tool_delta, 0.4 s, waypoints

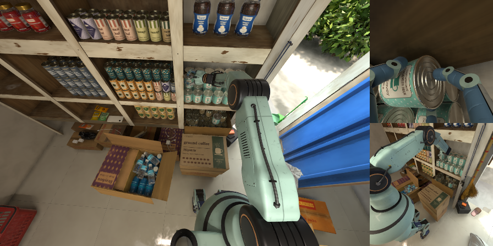R 28 575 749, -68 38 63, 46 -46 76, 55, tips 0 -47 146, 9 6 145, -42 24 146. Base. Camera 1079, 0 85 52, 100 0 0

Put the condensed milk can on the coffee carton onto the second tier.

R498504508500500500485t500528492i485491491m533475486 B500500500
